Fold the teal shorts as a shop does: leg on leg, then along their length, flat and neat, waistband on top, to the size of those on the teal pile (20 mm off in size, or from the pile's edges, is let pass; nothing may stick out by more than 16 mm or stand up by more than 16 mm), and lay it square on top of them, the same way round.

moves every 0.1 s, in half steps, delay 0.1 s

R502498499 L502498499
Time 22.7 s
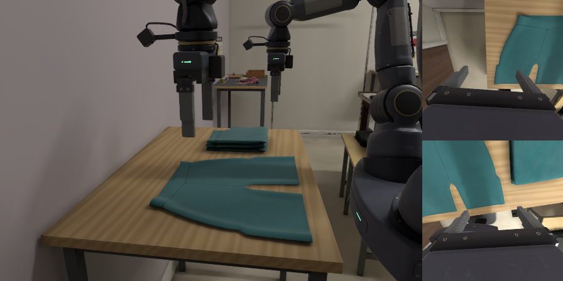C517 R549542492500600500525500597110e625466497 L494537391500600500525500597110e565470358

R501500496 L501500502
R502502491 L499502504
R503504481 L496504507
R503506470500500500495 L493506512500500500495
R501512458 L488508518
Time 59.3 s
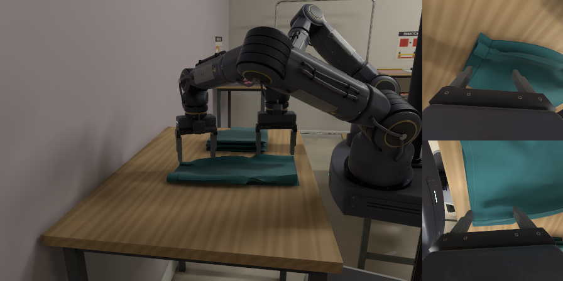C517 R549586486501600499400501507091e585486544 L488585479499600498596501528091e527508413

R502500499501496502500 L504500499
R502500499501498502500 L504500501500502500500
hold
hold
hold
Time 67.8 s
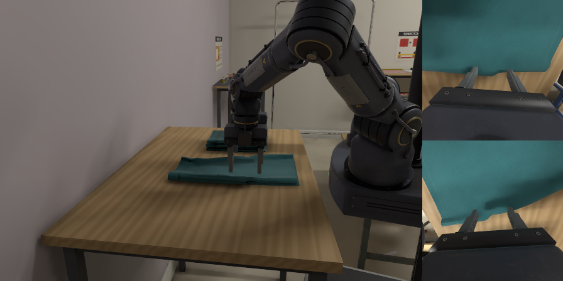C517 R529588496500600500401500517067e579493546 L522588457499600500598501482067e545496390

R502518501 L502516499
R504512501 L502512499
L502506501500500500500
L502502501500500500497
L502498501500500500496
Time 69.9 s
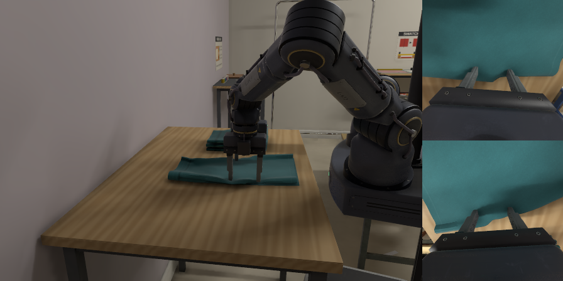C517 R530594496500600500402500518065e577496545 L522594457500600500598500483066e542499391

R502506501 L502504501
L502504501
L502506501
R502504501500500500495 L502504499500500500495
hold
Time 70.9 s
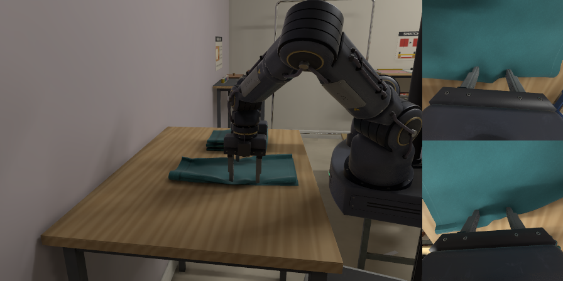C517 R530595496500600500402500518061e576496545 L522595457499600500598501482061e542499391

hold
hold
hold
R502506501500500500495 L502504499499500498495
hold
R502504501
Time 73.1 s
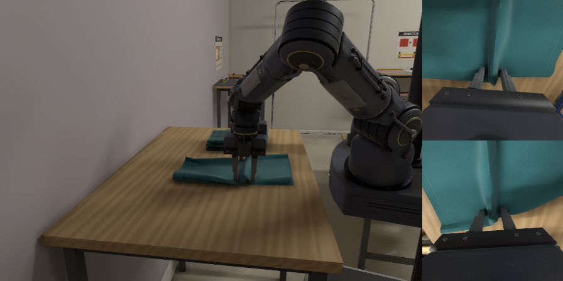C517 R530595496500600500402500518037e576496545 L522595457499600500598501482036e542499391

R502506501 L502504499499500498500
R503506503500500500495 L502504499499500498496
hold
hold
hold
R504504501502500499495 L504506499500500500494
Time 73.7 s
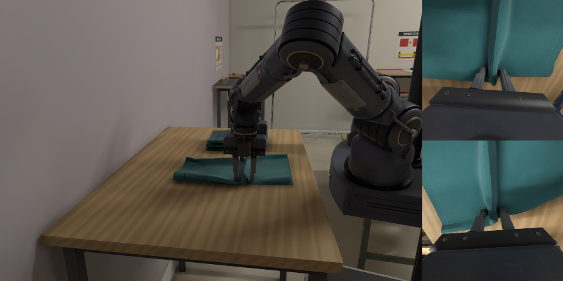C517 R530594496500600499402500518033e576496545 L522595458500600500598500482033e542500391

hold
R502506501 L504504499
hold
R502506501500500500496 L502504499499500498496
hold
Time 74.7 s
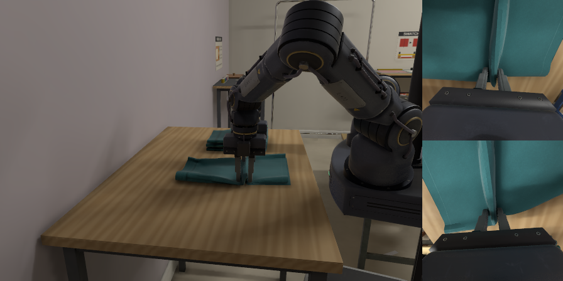C517 R530594496500600500402500518021e576496545 L522594458500600500598500482021e542500391

hold
R502506501500500500494 L502504499500500500494
L502504499
R502504501
hold
R502506501500500500494 L501506498500500500494
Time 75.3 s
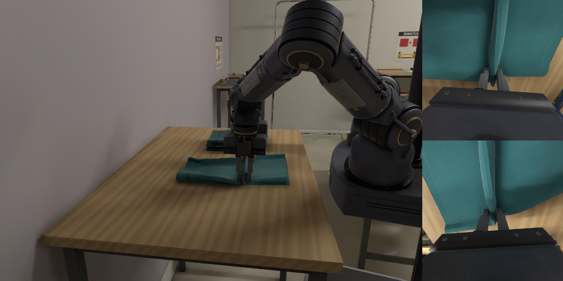C517 R530594496500600499402500518017e577496545 L522594458500600500598500482017e542499391

L501504498
hold
hold
R503504503500500500494 L504504499500500500494
hold
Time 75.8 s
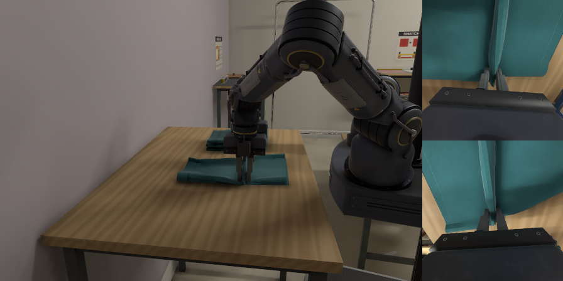C517 R530594496500600499402500518013e577496545 L522594458500600500598500482011e542499391

L501506498
L501504498
R501506502502500499494
hold
hold
R503506503
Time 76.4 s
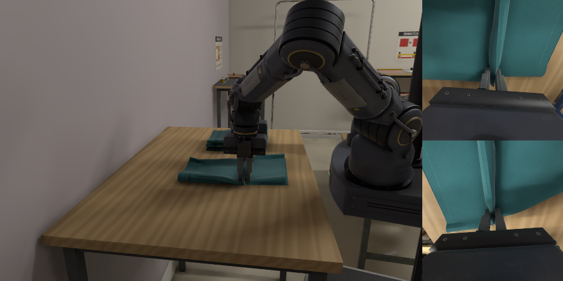C517 R530594496500600500402500518011e576496545 L522594458500600501598500482011e542499391

L502506499
hold
R501504504 L501504498
hold
R501506504
hold
R503506503
hold
hold
hold
hold
hold
hold
R503504503
hold
R501506504
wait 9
R503504503
hold
R501506504
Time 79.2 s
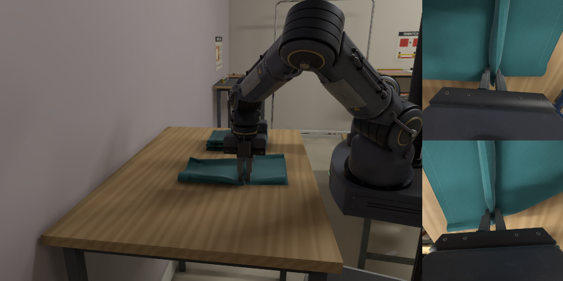C517 R530594496500600500402500518010e577496545 L522594458500600501598500482011e542499391

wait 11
R503504503
hold
R501506504
hold
hold
hold
hold
L502506499498498501495
hold
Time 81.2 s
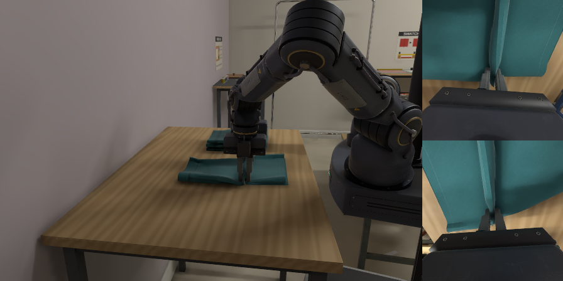C517 R530594496500600500402500518010e577496545 L522594458500600501598500482011e542499391

L501504498
hold
L502504499500500500495
R503504503 L502504499500500500495
hold
R503506503
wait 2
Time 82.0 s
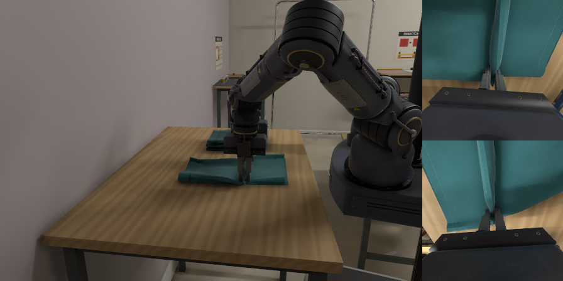C517 R530594496500600500402500518010e577496545 L522594458500600500598500482008e542499391

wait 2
R501502504 L501502498
R501500504 L501500498
R501494504 L502494499
R501486504 L502486499
R501480502 L502478499
R502474501501502502500 L502472499
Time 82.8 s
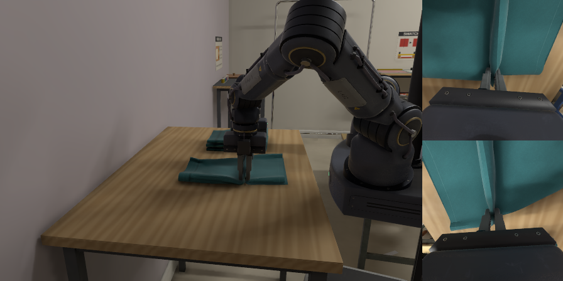C517 R529592496500600500402500518009e577495545 L522593457500600500598500483008e543498391

R502468501 L500468500499500502500
R501464504501500502500 L500464500
R499462502 L501460502
R501460502501500502500 L501458502501500502500
R501456502 L501456502e519482495
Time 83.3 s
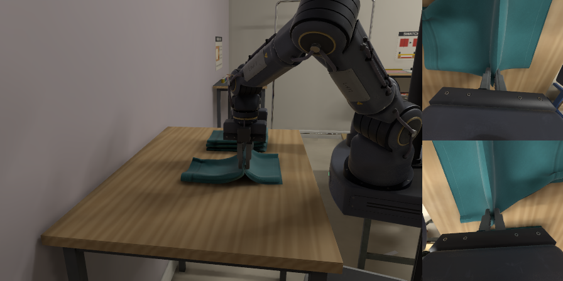C517 R529583497499600500402499518009e580491546 L522584458499600500598501483008e547493391

R501452504501500502500 L500452500501500502500e522482496
R499452502501500502500 L500450500e522482498
R501450502501500502500 L500448500501500502500e525480500
R501448502 L500448500
R501448502501500502500 L500448500499500502500
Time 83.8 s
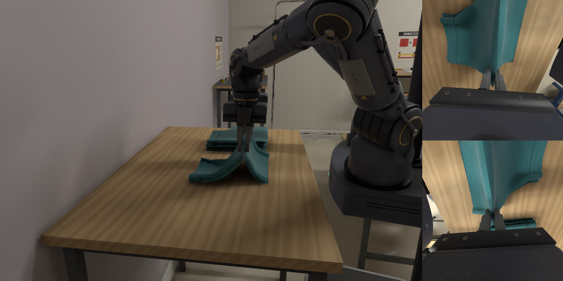C517 R529571497497600500402497518009e585487546 L521571458497600501598503483008e554488390

R499448502501500502500 L501448502499500502500
R501448502501500502500 L501448502
R501448502501500502500 L500448500501500502500
R500448500501500502500 L500448500
R498450501 L500450500501500502500e517488502
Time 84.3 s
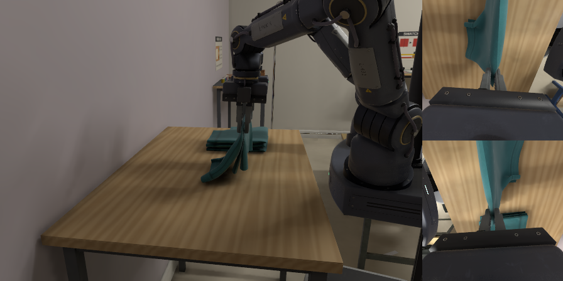C517 R528558497495600500402495518009e589483546 L521558458495600501598505483008e560482391

R499454502501500502500 L501454502e513492501
R501454502 L500454500499500502500e515490502
R501456502501502502500 L500454500499500504500e516490504
R500460500501500502500 L502458499e516490504
R500462500501500502500 L502462499
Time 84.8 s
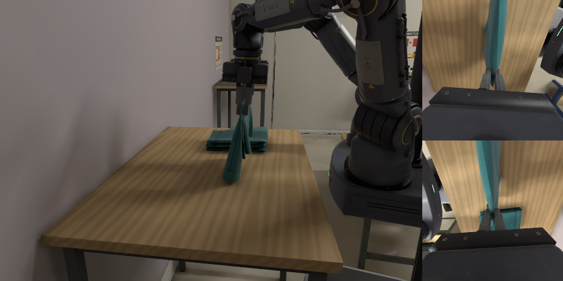C517 R527546497494600501402494518009e592480545 L520546458493600501598507482008e565479392

R501466502 L501466502
R501470504501500502500 L502470501
R503476503 L502476501501500502500
R502480501 L502480499
R502486501 L502486499
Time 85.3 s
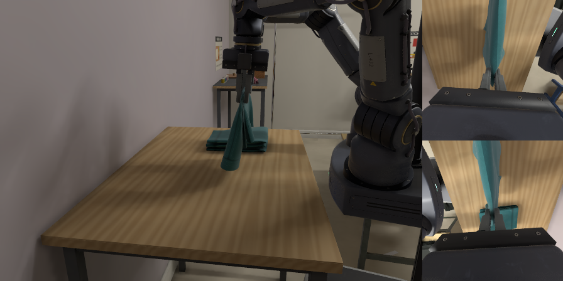C517 R527539497493600501402493518009e594479544 L520539458493600501598507483008e568477393

R501490502 L502490499
hold
hold
hold
hold
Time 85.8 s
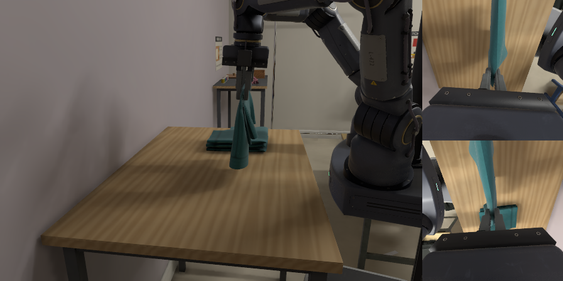C517 R527537497493600501402493518009e594478544 L520537458493600501598507483008e569476393

hold
hold
hold
hold
hold
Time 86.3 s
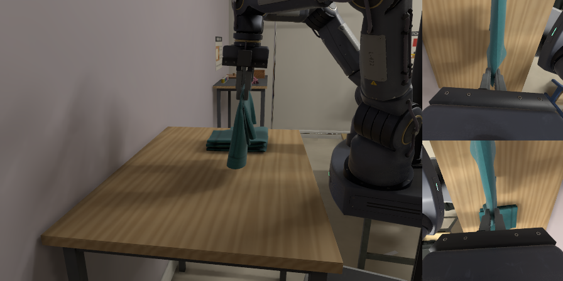C517 R527537497493600501402493518009e594478544 L520537458493600501598507483008e569476393

hold
hold
hold
hold
hold
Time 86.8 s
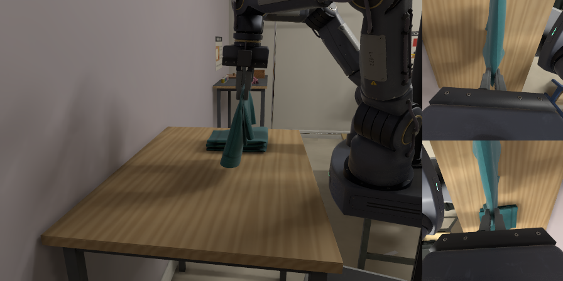C517 R527537497493600501402493518009e594478544 L520537458493600501598507483008e569476393

hold
hold
hold
hold
hold
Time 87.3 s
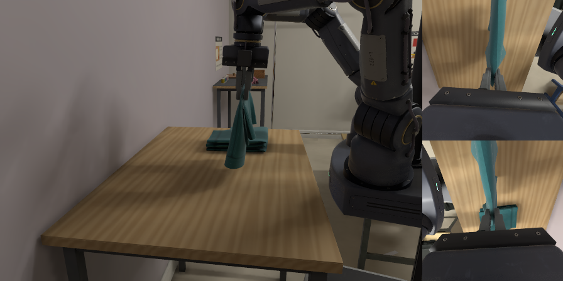C517 R527537497493600501402493518009e594478544 L520537458493600501598507483008e569476393

hold
hold
hold
hold
hold
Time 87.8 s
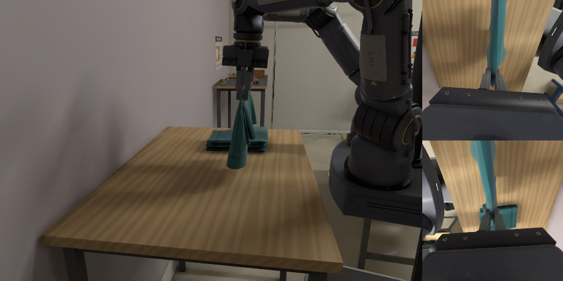C517 R527537497493600501402493518009e594478544 L520537458493600501598507483008e569476393

hold
hold
hold
hold
hold
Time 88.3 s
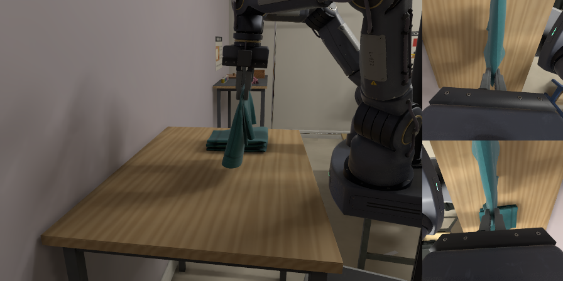C517 R527537497493600501402493518009e594478544 L520537458493600501598507483008e569476393

hold
hold
hold
hold
hold
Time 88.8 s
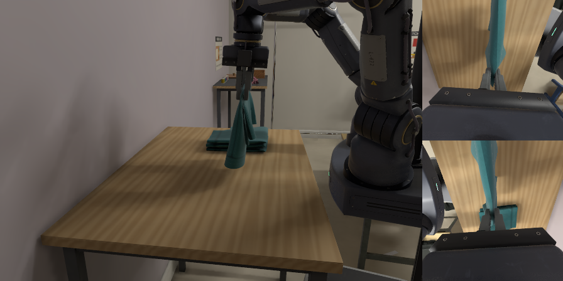C517 R527537497493600501402493518009e594478544 L520537458493600501598507483008e569476393

hold
hold
L501498502
R501496504 L499496504
R500496506501500502500 L499496504
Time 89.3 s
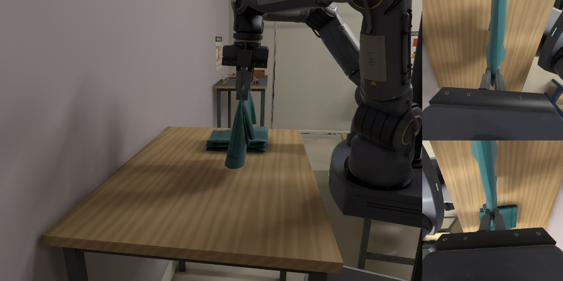C517 R527537497493600501402493518009e594478544 L520537458493600501598507483008e569476393

R498496509 L498496507501500502500
R497496511501500502500 L496494509
R495494512 L495492512499500504500
R493492514501502504500 L493492514
R492492517 L494494516501500504500
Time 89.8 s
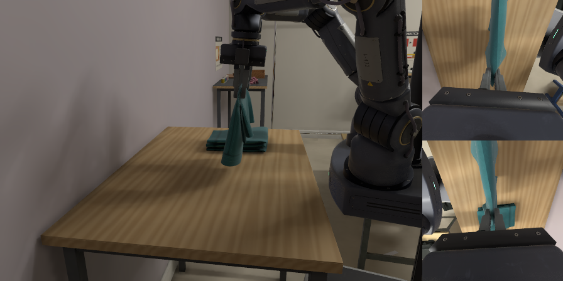C517 R525536500492600501402492518009e594478544 L518536460491600501598509483008e566477394

R491492519501500504500 L491494519
R491492519 L489492520501500504500
R490492523501500504500 L487490522
R488492526501500504500 L488492524501500504500
R487490528501500504500 L486492526502500506500
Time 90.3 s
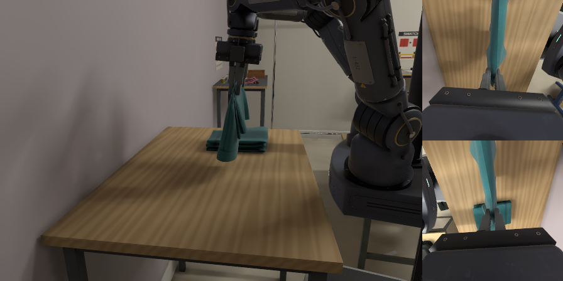C517 R522535505489599502402488518009e595478545 L515535466489599502598511483008e561479396

R487490528501500504500 L487490528
R485490531502500506500 L485490531500500506500
R484492533502500506500 L486492533
R486492535501500504500 L486492533502500506500
R485492537501500504500 L484492535502500506500
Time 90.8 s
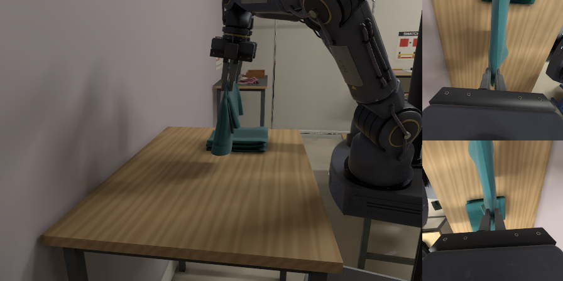C517 R518533512485599503403485518009e596479548 L511533473485599502597515483008e554481401

R485492539502500506500 L483492538502500506500
R484494539502500506500 L484492539500502506500e467516531
R484494541502500506500 L484494541502500506500
R484494541502502506500 L485494543502500506500
R486494541502500506500 L483494544502500506500
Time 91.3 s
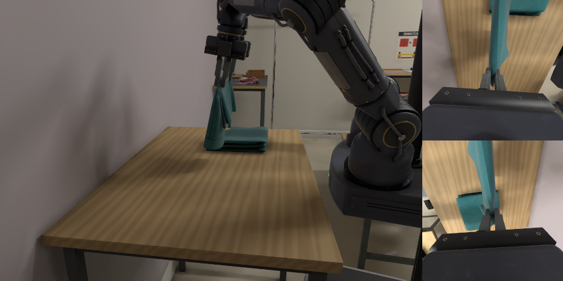C517 R513531523481598504404480518009e596480551 L506532484481598503597519483008e547484409

R486496543502500506500e499508521 L485496543502500506500
R485496545502500506500 L485498545502500506500
R485496545502500506500 L485496545500500508500
R486496547502500506500 L486496547502500508500
R486498549502500506500 L486496547502500506500
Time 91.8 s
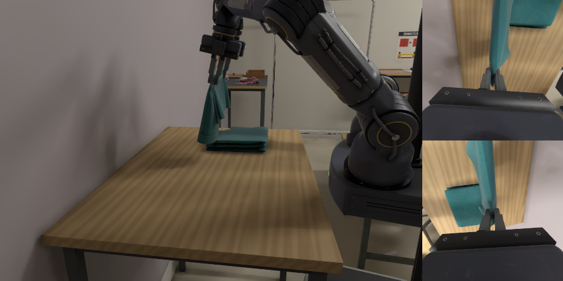C517 R508531534476597505405476517009e597481555 L501531495476597503595524483008e541486419

R486498547500500506500 L486496549502502506500
R486498549502500506500 L486496549502502506500
R487498547502500506500 L487498547502500506500
R487498547502500506500 L489498544502500506500e485518545
R489500544502500506500 L489500544502500506500
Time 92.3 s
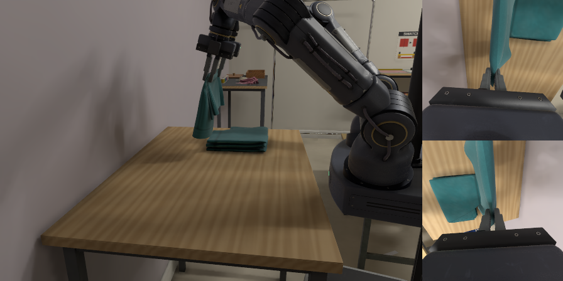C517 R504531547472596505406471517009e598483559 L497531508472596505594528483008e538489431

R489500544502500506500 L491502544502500506500
R488500542 L491502544502500506500
R489500544501500504500 L489500544502500506500
R490502540502500506500 L490500542502500506500
R491500537 L492500539
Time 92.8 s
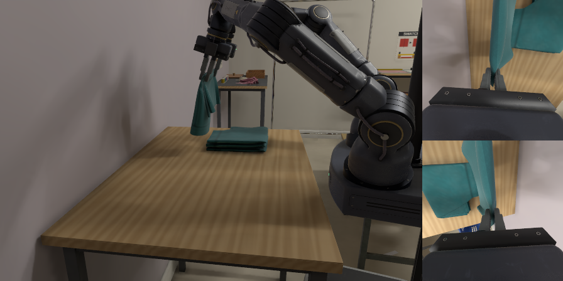C517 R501531559468595506407468517009e597485562 L494531520468595506593532483008e536493443

R493500535501502504500 L493500535501500504500
R492502533501500504500 L492502533501500504500
R494502531501500504500 L494502531502500506500
R497502528501500504500 L495502528
R496500524 L496500524501500504500
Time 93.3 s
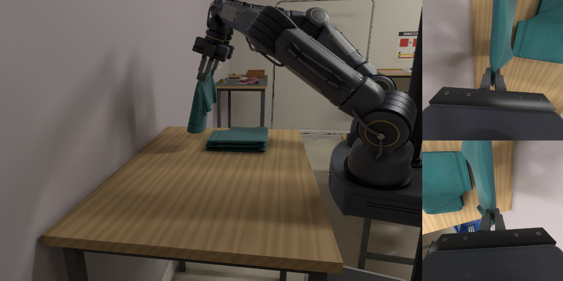C517 R499532568465593507408464517009e597487565 L491532529465593506592536483008e537495453

R497500519 L497498521
R498500515501500502500 L498498515
R499498513 L497500513501500502500
R498498509 L498500509
R499498504501500502500
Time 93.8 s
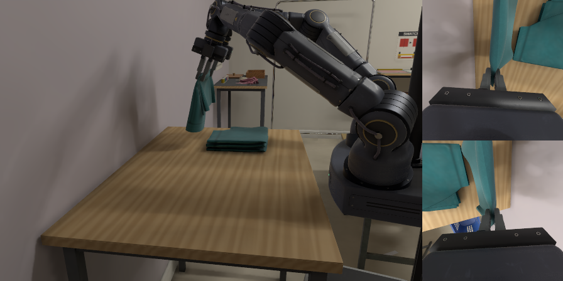C517 R497533573464593507409463517009e597488566 L490533534464593506591537484008e538497459

R501498502 L502498499501500502500
hold
hold
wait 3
R501498496 L501498496
hold
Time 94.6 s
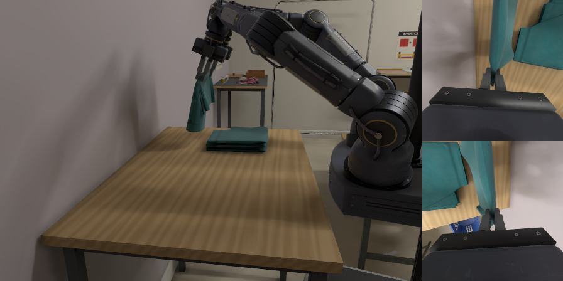C517 R497533573463593507409463517009e597489567 L490533535463593506591538484008e538497459

R501498496
hold
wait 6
R501502498 L501502498
R503508497501500502500 L501506498501502502500
R503514497501500504500 L501512496501502504500
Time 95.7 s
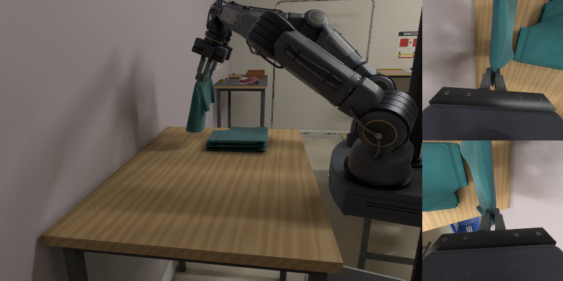C517 R497533573463593507409462517009e597489567 L490533534463593506591538483008e538497459

R503516497 L501516496502500506500
R501516496499500504500 L501518496
R501518496500500506500 L501518496501500504500e489510490
R503518495502500506500 L501518496502500506500
R503520495502500506500 L503520495502500506500
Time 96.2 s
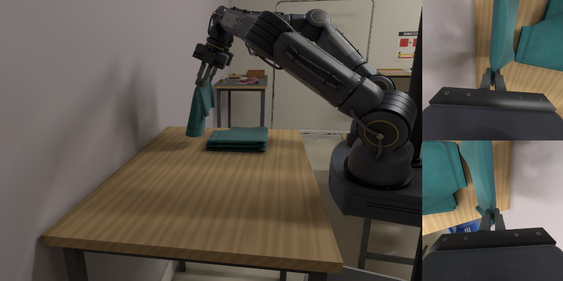C517 R497538572460591507410459517008e599488568 L490538534460591507590541483008e536498456

R503520497502500506500 L503520495502500506500
R504520499502500506500 L505522497502500506500
R508520498502500508500 L508520498502500508500
R514520496502500508500 L512520497502500508500
R519522495502500508500 L517520495500500508500
